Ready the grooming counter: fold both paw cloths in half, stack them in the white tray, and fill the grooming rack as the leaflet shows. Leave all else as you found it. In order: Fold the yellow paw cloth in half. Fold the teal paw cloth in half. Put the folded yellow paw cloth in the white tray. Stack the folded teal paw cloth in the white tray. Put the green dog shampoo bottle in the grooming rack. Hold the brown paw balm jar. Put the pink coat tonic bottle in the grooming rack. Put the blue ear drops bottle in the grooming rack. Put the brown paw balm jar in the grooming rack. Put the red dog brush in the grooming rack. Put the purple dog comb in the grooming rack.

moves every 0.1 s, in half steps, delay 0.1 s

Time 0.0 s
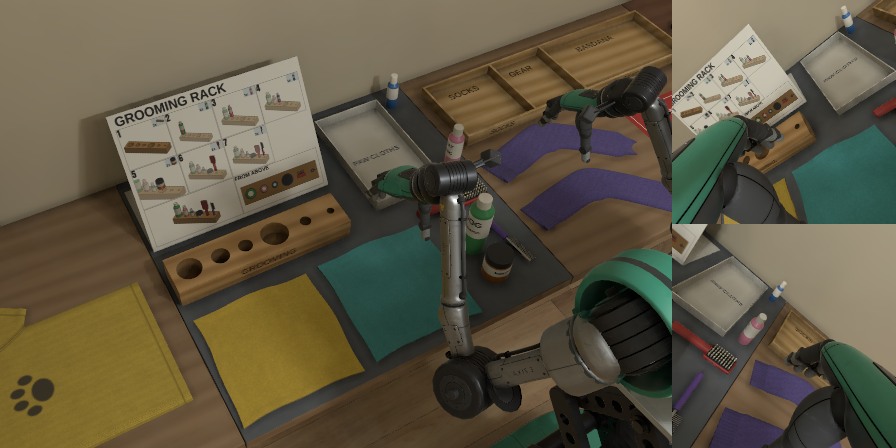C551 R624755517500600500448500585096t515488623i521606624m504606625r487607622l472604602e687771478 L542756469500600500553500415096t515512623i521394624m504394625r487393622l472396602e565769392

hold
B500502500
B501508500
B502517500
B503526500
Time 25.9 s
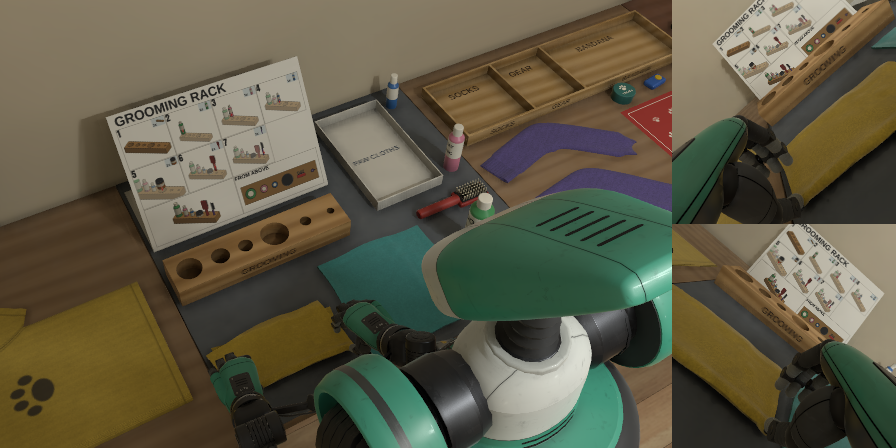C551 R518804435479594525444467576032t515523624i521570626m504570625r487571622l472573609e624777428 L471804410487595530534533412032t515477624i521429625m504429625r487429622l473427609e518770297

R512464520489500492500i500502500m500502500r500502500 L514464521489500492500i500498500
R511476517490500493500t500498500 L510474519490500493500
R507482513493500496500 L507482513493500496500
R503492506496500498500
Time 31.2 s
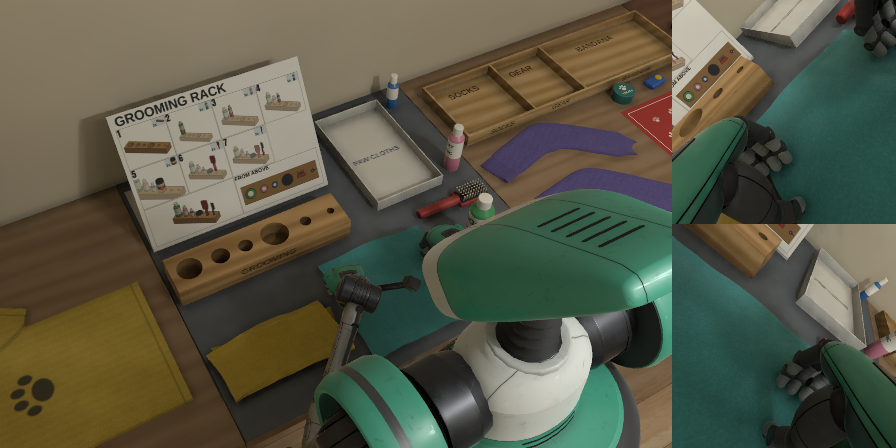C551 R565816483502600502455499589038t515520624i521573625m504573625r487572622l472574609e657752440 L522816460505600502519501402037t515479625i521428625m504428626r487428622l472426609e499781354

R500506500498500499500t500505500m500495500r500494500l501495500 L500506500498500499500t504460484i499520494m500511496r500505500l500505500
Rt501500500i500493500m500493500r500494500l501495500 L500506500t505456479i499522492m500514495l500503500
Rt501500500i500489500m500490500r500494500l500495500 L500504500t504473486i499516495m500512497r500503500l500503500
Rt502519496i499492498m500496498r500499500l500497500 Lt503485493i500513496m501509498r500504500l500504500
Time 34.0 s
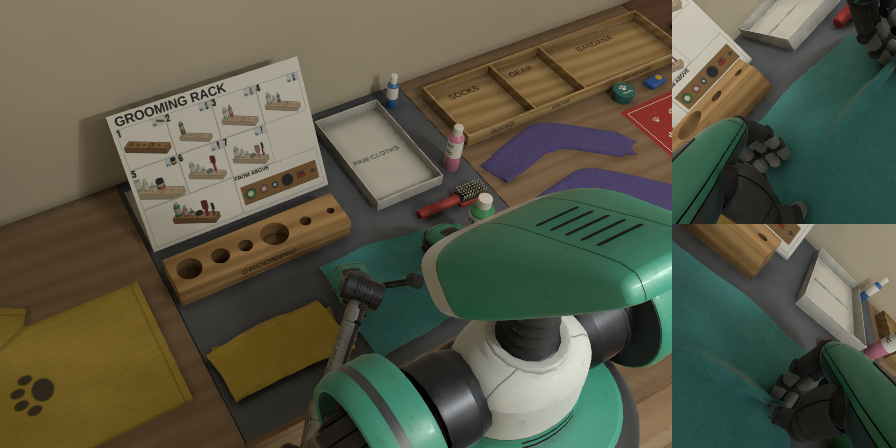C551 R565816484502600502455499589003t516538624i521557625m504556625r487551622l472552609e657752440 L523815460505600502519501402055t515488624i521418626m504418625r487418621l473417610e498780355

Lm500498500
hold
hold
L500502500
L500504500
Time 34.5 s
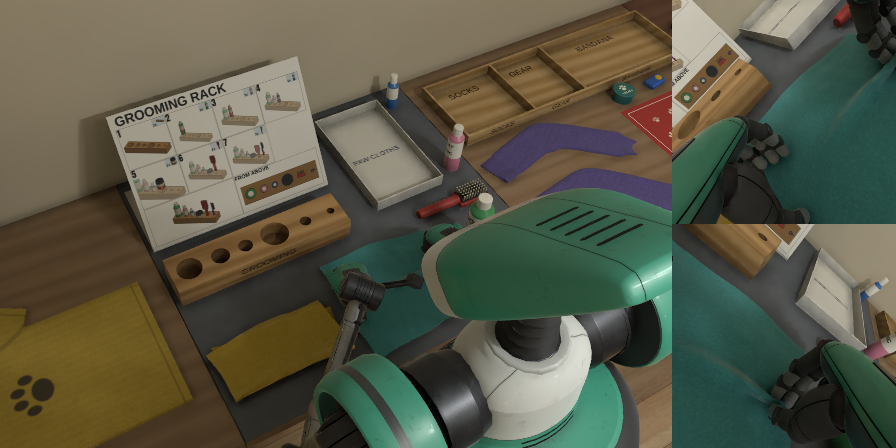C551 R565816484502600502455499589004t516538624i521557625m504556625r487551622l472552609e657752440 L523815460505600502519501402059t515490624i521417625m504417625r487416621l473415609e498780355

L500508500
L500510500
L500510500
hold
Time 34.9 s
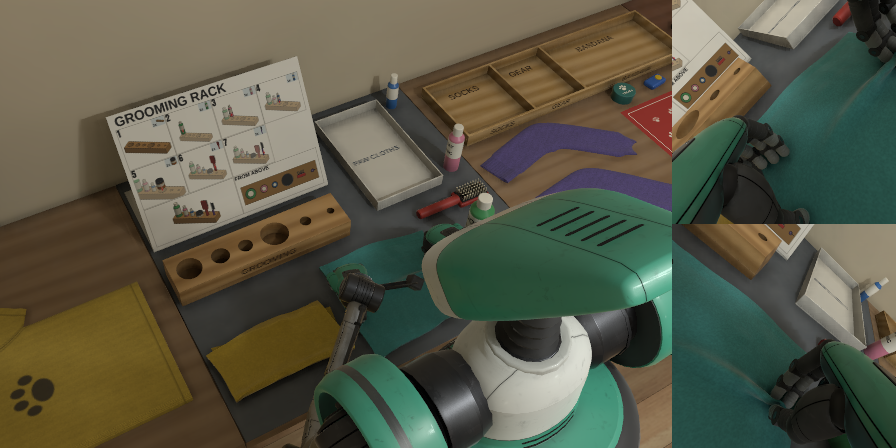C551 R565816484502600502455499589004t516537624i521557625m504556625r487551622l472552609e657752440 L523816460505600502519501402059t515491624i521417625m504417625r487416621l473414609e498780355

Lt501499500
L501508498
Li501499500
L501506498t501498501m500499501
hold
Lm500499501
Lt501498500
hold
Li500502500m500501500r500504500l500504500
Lt501486498i499508499m500505499r500506500l500506500
Lt502469494i499517498m500509498
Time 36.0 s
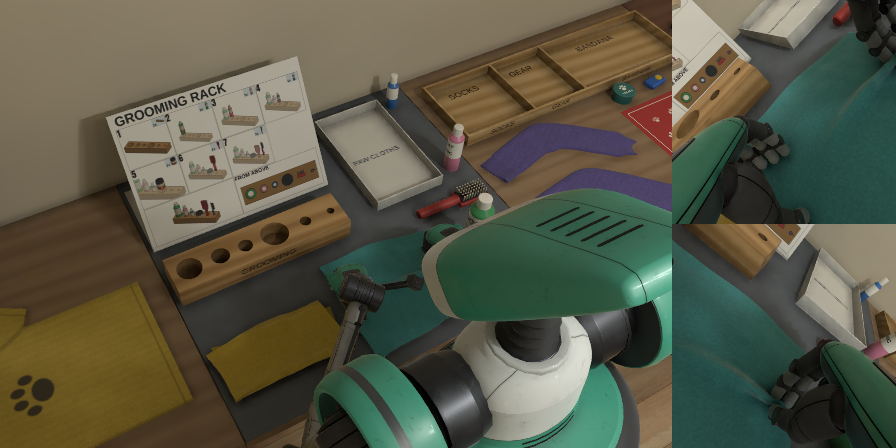C551 R565816484502600502455499589004t516537624i521557625m504556625r487551622l472552609e657752440 L523816460505600502519501402058t515490625i521417625m504417625r487418621l473417609e498780355

Lt504453485i499525495m500515497r500504500l500504500
Lt504458485i500523495m500517497r500507500l500506500
Lt503474488i500519495m500517497r500511500l500510500
Ri500499500 L499504497t501489496i500514496m501515498r500513500l500512500
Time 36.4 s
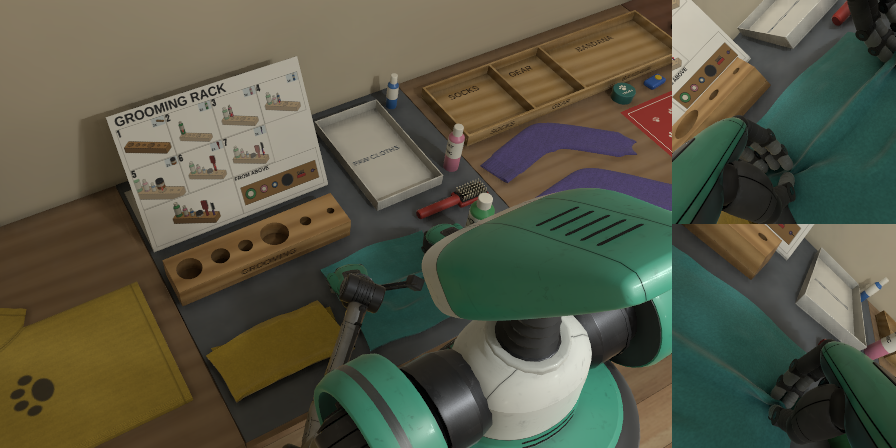C551 R565816484502600502455499589004t516537624i521556625m504555625r487551622l472552609e657752440 L523816460505600502519501402000t518449614i521439622m504431623r487425621l473424609e498781355

Lt501489495i499516495m501512498r500511500l500510500
L500504500t502488494i499517494m500509499r500510500l500509500
Lt502486492i499518494m500507499r500510500l500507500
Lt503484491i499518493m500506499r501508497l500506500
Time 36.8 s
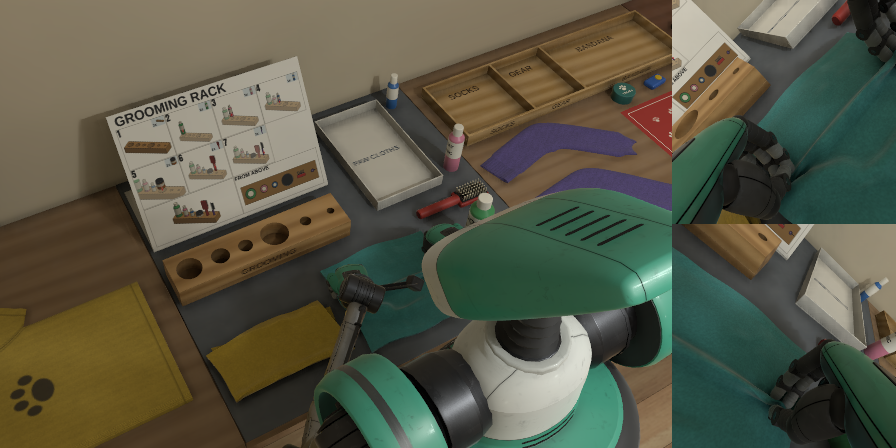C551 R565816484502600502455499589004t516537624i521556625m504555625r487551622l472552609e657752440 L523816460505600502519501402000t517447615i520443623m504445621r487435622l472437609e498780355

L500506496t503482490i499519493m500506499r501509497l500505500
Rt500510497i499494498m500497499 Lt503481489i500520492m500506499r501508497l500504500
Rt502524490i499487495m500493498 Lt504481488i502521491m500506498r500503499l500504500
Rt505537479i498479490m500489495 Lt505479487i503522491m501507498r500502500l500504500
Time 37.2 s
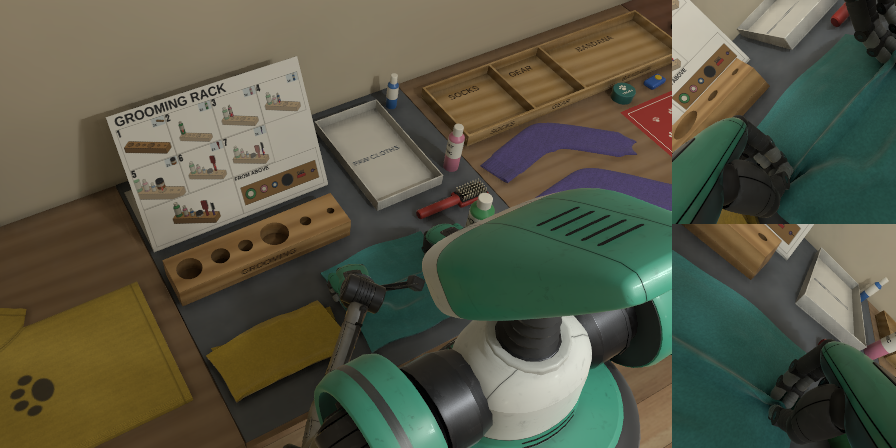C551 R565816484502600502455499589002t515538624i521556625m504555625r487551622l472552609e657752440 L524816460505600502519501402000t515447617i517443624m504448622r488445620l472443609e498781355

Rt506540475i498477488m501489494r500499500 Li502523490m501507497r500501500
Rt506539476i498477488m501489494 Lt504478487l500502500
Rl500499500 Lt504478485i499524489m500507497r500502500l500502500
Ri498476488r500499500 L502500501500500500500t498511507i499502501m499498504r500501502l500504500
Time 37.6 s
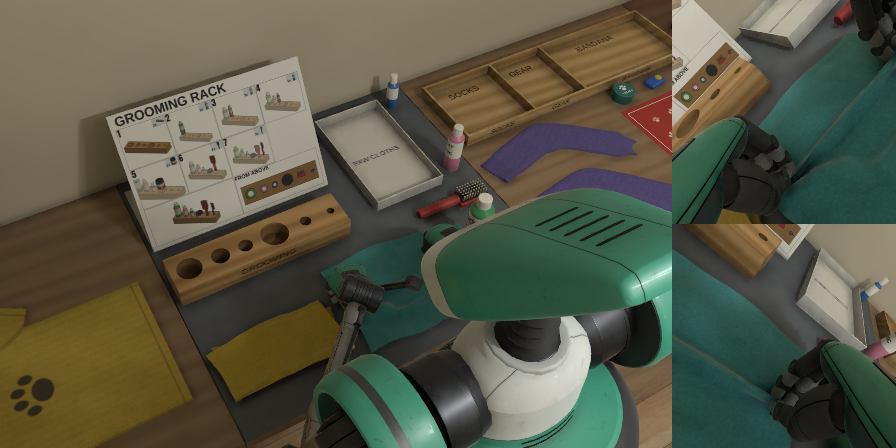C551 R565816484502600502455499589000t516542623i522555625m504553624r487550622l472552609e657752440 L523816460505600502520501402000t517447617i522444625m505451622r488446620l472446609e498780355

Rt506538476m501488494r500498500 Lt498510507i499503501m500499504l500504500
Rl500499500 Li500504500m500500503r500502501
Ri499475488 Lt499504503i500507499m500502501r500504500
Lt499502502i500508498r500505500
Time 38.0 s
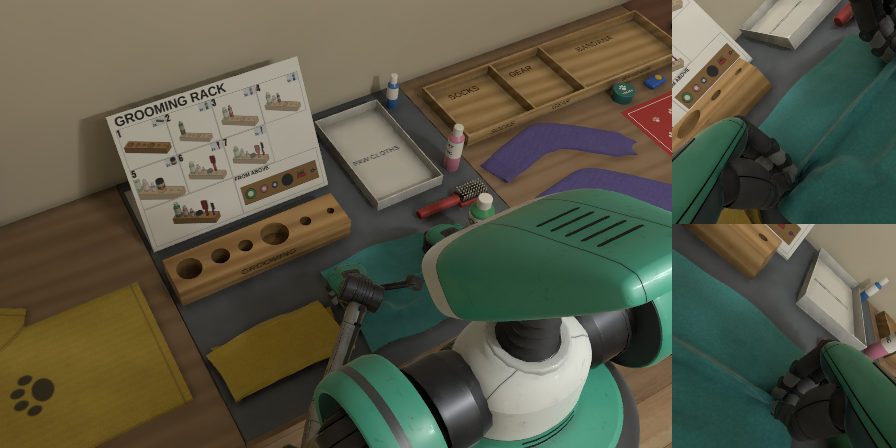C551 R565816483502600502455499589000t515542623i521556625m502553624r487549622l472551609e657752440 L523816460505600503520502402000t516451623i521445626m504452625r488447622l472450609e498780355

R502500501 L500502500r500504500
R502496501t506539476 L501500498t501487494i498513495m501504498r500503500
R502492501i499475488 L499496497t504469483i497524489m501509495
R500486500 L499488497t506459474i496530485m501513493
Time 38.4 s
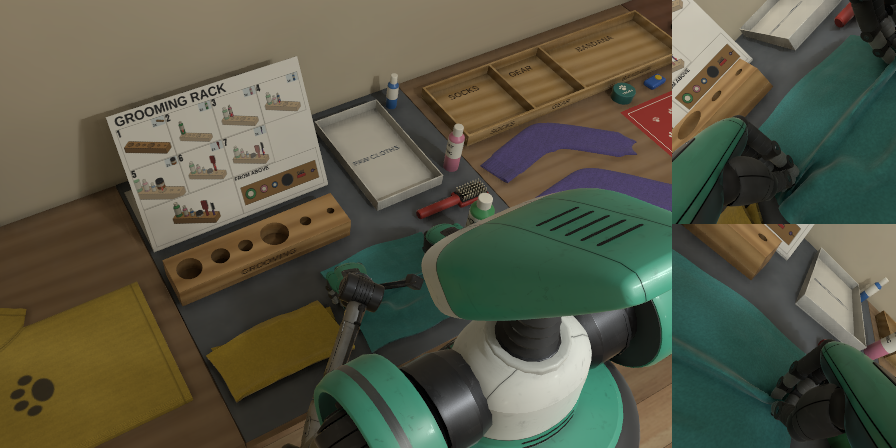C551 R565816484502600502455499589000t515542623i520555625m502553624r487549622l472550609e657752440 L523816460505600503520502402000t515451624i522446627m504453625r488452621l472451609e498780355

R498478499 L498480499t506462475
R496472498l500499500 L498472499
R496468498i499474487 L498468499m501511493
R496462498 L498462499t507465476
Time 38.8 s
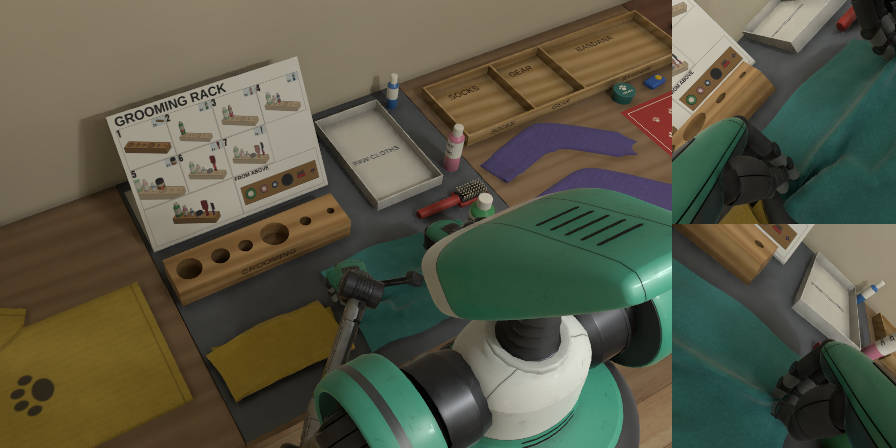C551 R565811483502600502455499589000t515542623i520555626m502553625r487548622l472550609e658750441 L523811460505600502520501402000t515446622i522448626m505455624r488453621l472451609e498780356

R496458498 L496458498i496528485
R497456496 L497454496t501511503i499501499m500494501r500496500l500498500
R497454496 L497454496t502514504l501496500
R498452495 L497454496r500497500e481490515
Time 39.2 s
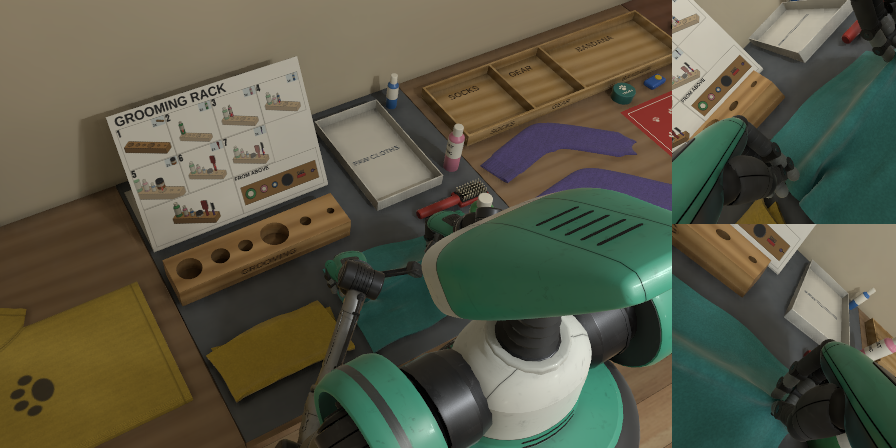C551 R564803483502600502455499589000t515542623i520555626m502553625r487548622l472549609e658747443 L522803459505600503520502402000t513444621i522448626m505460620r488451621l472450609e497779357

R500454496 L497454494t503494496i498512495m500495503l500498500
R498454495 L496456491t505482489i497518492m500498501e479488514
R499454493 L497456492t505479487i497519491m500499501e481488515
R501456489 L500454491t505479487i497518491
